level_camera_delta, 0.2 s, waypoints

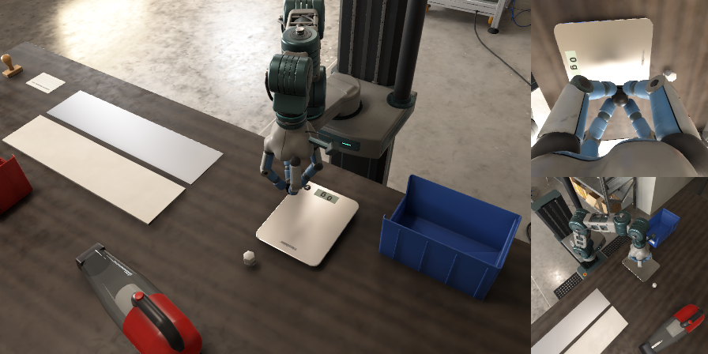R 10 736 708, -2 100 -7, -99 -3 -12, 21, tips 0 -19 157, 20 0 157, 0 21 157, -20 0 157. Camera 883, -5 71 70, 100 6 0

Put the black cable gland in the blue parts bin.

R552490486498499500485t500508497i485500493m500485493r515500493
